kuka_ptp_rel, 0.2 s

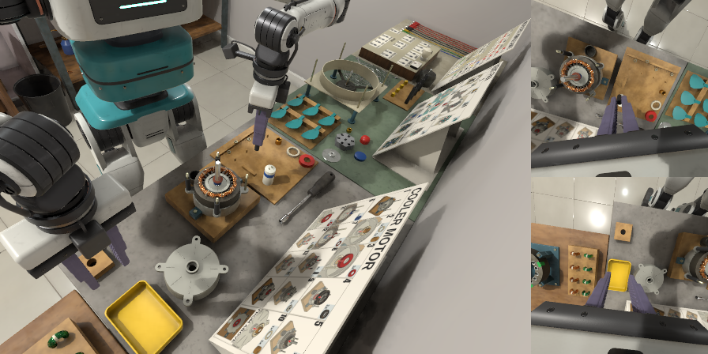R joints 100 42 -97 77 97 -91 23, 551 -281 170, 0 0 -100, -20 98 0, 40. L joints 90 33 -84 105 92 -96 111, 430 120 158, -1 1 -100, -63 77 1, 11. Torso joints 369. Base. Camera 815 -254 654, -43 48 -76, 62 77 13

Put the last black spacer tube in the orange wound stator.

R: PTP_REL {A1 -0.02, A2 -0.06, A3 -0.01, A4 -0.08, A5 0.00, A6 0.00, A7 -0.03}
L: PTP_REL {A1 1.25, A2 -7.98, A3 0.57, A4 -9.95, A5 0.18, A6 -1.17, A7 -1.88}
L: GRIP(6.9)
